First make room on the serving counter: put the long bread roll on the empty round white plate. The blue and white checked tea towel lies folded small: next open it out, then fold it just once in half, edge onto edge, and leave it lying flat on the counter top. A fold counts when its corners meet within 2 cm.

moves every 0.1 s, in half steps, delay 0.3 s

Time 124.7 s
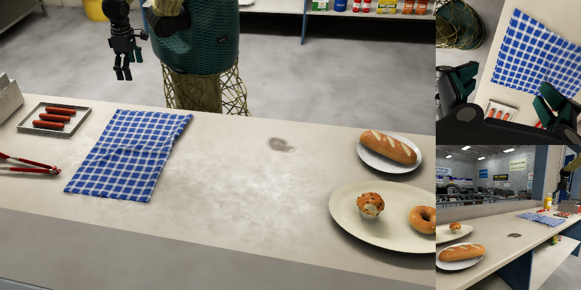C542 R412679556500600500484500401110e473567644

done
